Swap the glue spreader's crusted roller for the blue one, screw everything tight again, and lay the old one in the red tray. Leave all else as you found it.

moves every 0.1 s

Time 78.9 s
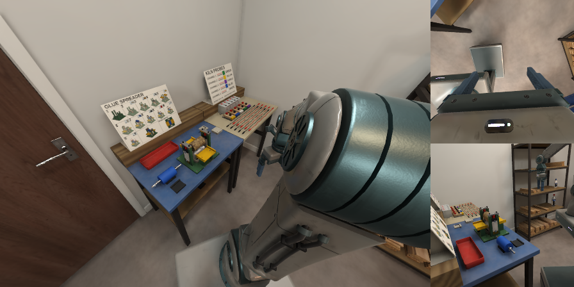C542 R560622344499600500594501535110e533524271

hold
B500500497
B500500490
B500500479
B500500467
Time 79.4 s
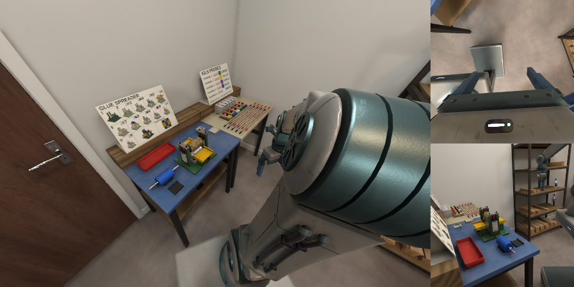C542 R560622344499600499594501535110e532524271

R501500500 B500500457
B500500449
B500500441
B500500434
B500500428
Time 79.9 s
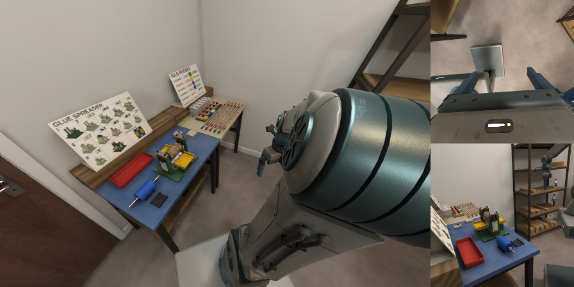C542 R560622344499600499594501535110e532524271

B500500424
B500500420
B500500418
B500500417
B500500418
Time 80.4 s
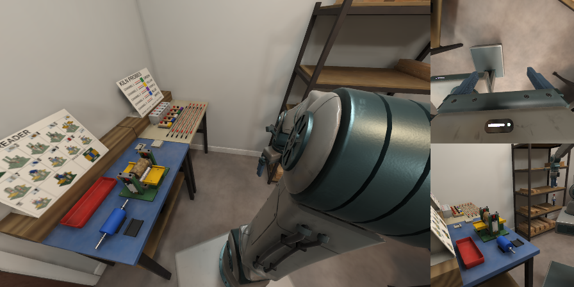C542 R560622344499600499594501535110e532524271

B500500420
B500500425
B500500430
B500500436
B500500443
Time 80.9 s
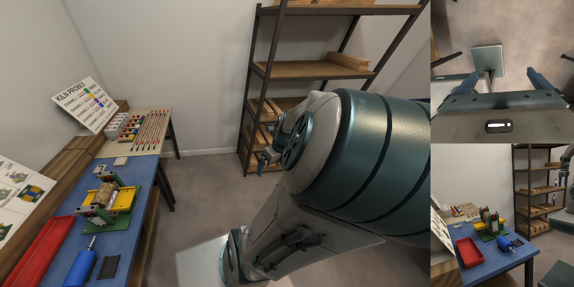C542 R560622344499600499594501535110e532524271

B500500452
B500500462
B500500472
B500500482
B500500492
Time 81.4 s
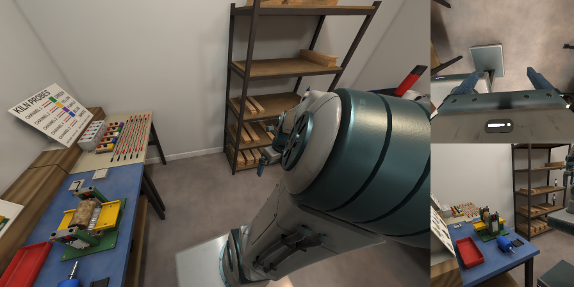C542 R560622344499600500594501535110e533524271

R499500500 B506500498
B517500501
B530500501
B542500501
B551500500
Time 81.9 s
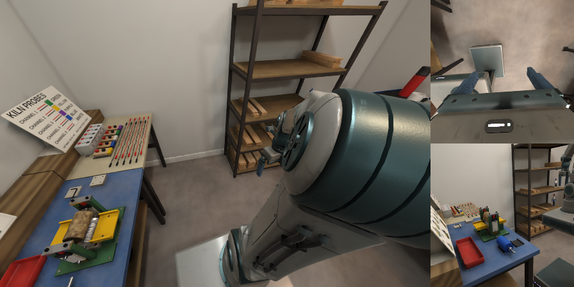C541 R560622344499600500594501535110e533524269

B559500500
B563500500
B565500500
B564500500
B560500500
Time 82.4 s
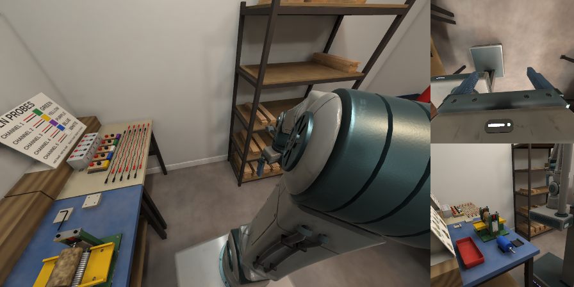C542 R560622344499600499594501535110e534524268

B553500500
B544500499
B533500499
B521500500
hold
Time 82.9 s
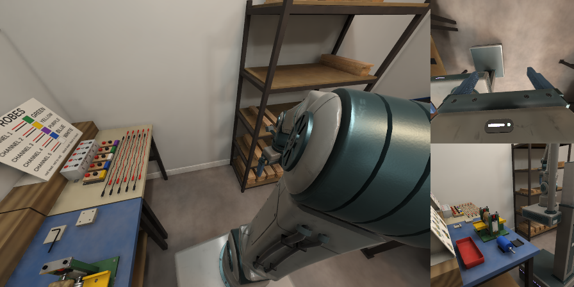C542 R560622344499600499594501535110e533524270

B501500505
B500500512
B501500522
B502500531
B503500539
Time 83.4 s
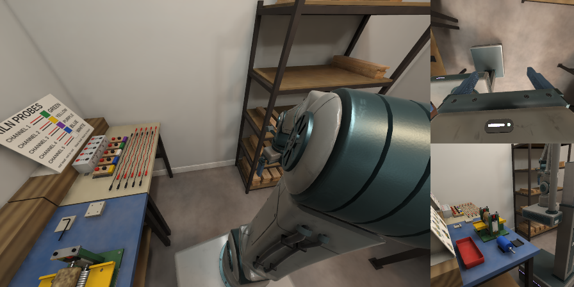C542 R560622344499600500594501535110e533524271

B504500545
R499500501 B505500552
B505500558
B506500564
B506500570
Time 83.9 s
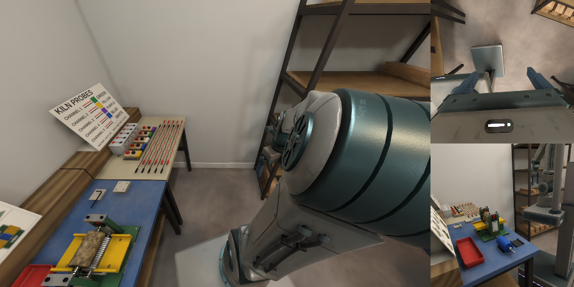C542 R560622344499600500594501535110e533524271

B507500575
B507500579
B507500581
B507501584
B507501586
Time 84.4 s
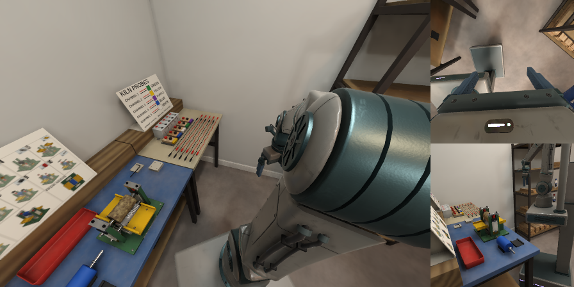C542 R560622344499600499594501535110e533524271

R499500500 B507501587
B507501586
B508501584
B507501582
B507501579
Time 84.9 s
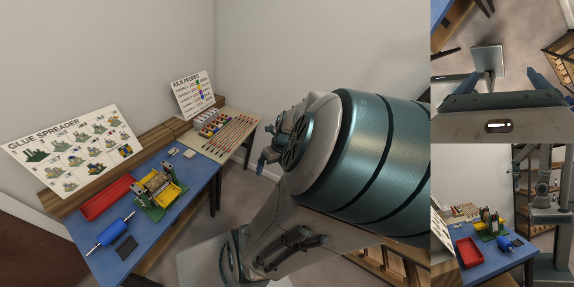C542 R559622344499600499594501535110e533524270

B506501576
B506501571
B506500565
R501500500 B506500559
B505500553
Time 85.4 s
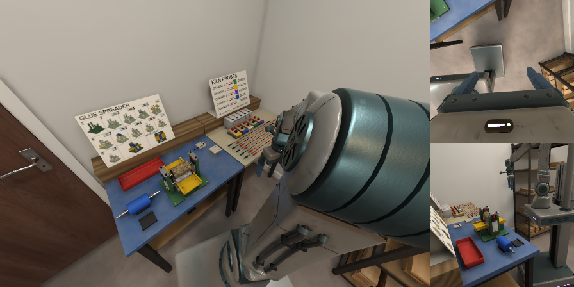C542 R560622344499600499594501535110e533524271

B504500547
B503500539
B502500531
B502500522
B501500514
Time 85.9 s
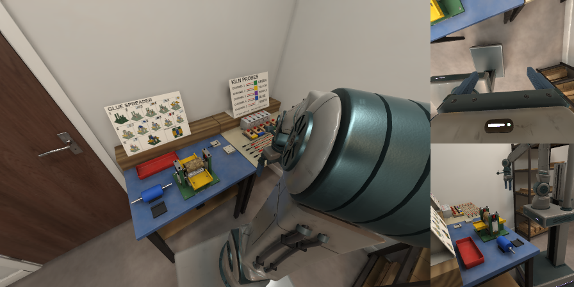C542 R560622344499600499594501535110e533524271

R501500500 B500500506
hold
hold
hold
R488501503500506500460 B500500500
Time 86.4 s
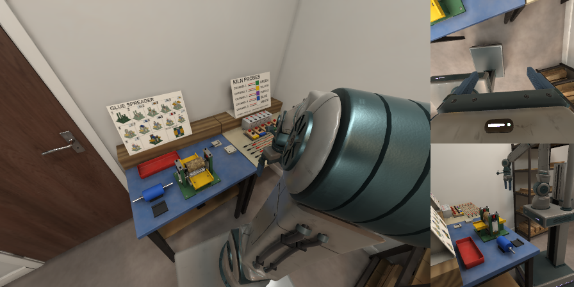C542 R559622344499600500594501534109e533524271

R475503506500514500460
R458505509500522500460
R447506512500529500460
R440506514501532500460
R438507514501534501500
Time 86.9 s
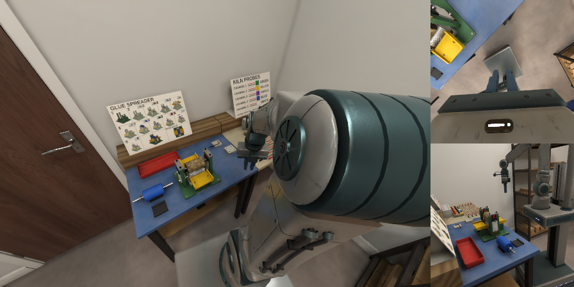C542 R534625350500600500599500487016e531523272

R438507514500534501500
R438507514500534501500
R437507514501534501500
R437507514501534501500
R438507514500534501500
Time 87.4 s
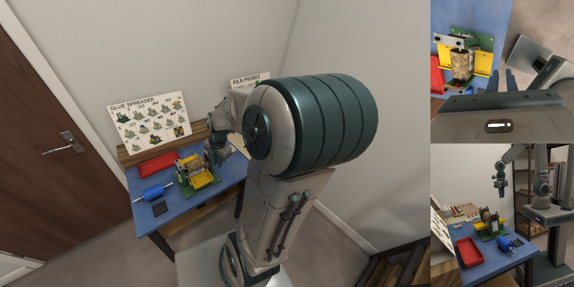C542 R501629356500600500572500431016e525524283

R438507515500534501500
R437507514500534501500
R438506514501534501500
R440507514501533501500
R444507513500530501500
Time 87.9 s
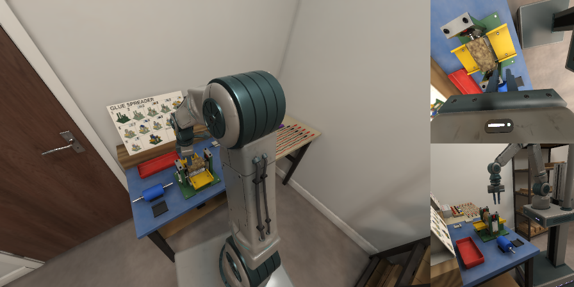C542 R469633363501600500519500402016e512528299

R457509510500523501500
R473509507501515501500
R489506503501507501500
hold
R500500501
R500499501500500500500
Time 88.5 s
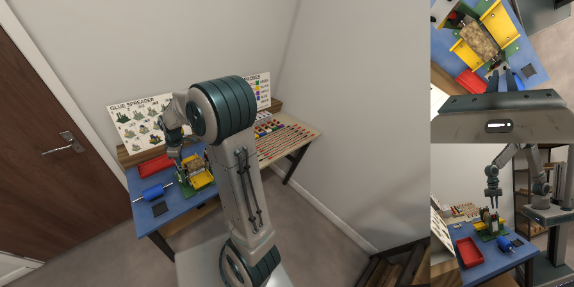C542 R459636365500600500500500400016e505531305

hold
hold
hold
R501509497
R501518494
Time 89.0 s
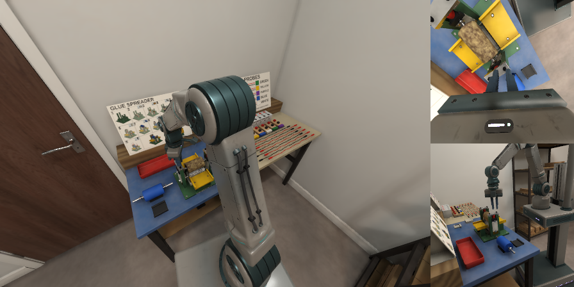C542 R459638364500600500500500400016e504531306

R501519495
R500513497
R500507499
R500503499500500500484
R500500500
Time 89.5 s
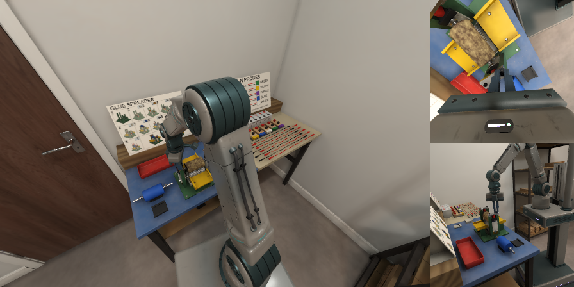C542 R459643363500600500500500400008e503532307

hold
hold
R500500500500496500500
R500500500500475500500
R500500500500452500500
R500500500500441500500
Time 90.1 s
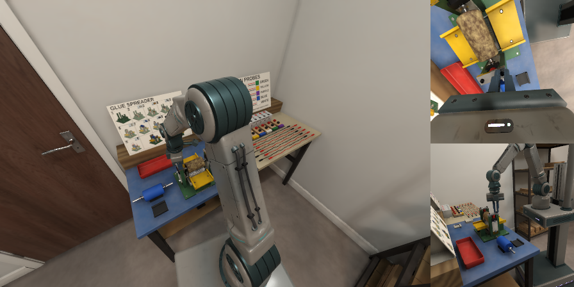C542 R459643363500600500535500406008e504532308

R500500500500440499500
R500500500500440499500
R501500500500439500500
R501500500500439500500
R501500499500440499500
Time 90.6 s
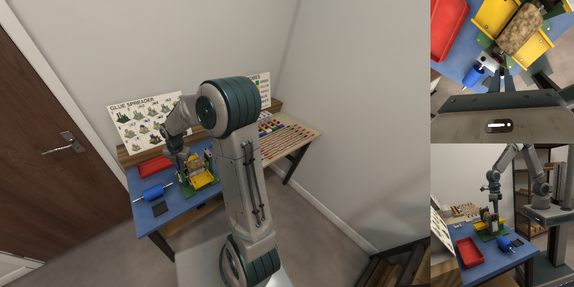C542 R459643363499600500600501491008e509533311

R501500499500440499500
R501500499500439499500
R501500499500439499500
R501500500500439499500
R501500500500439499500e512504511
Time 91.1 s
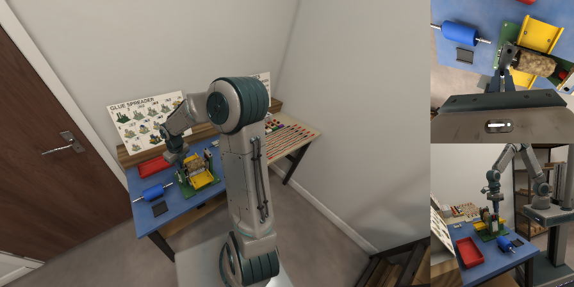C542 R459643363499600500551500586008e513533315

R501500500500440499500
R501500500500440499500
R501500500500439499500
R501500500500439499500
R501500500500439499500e515506514
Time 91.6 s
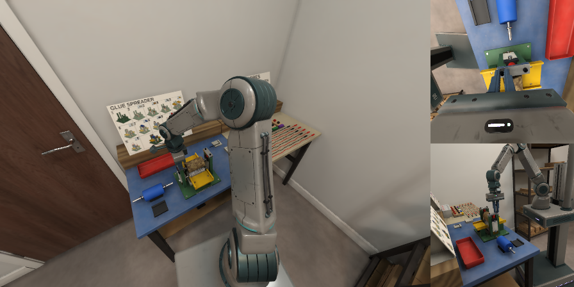C542 R459643363500600499445500583008e519536321

R501500500501440500500
R501500501500440500500
R501500501500439500500
R501500501500443500500
R501500501501465500500
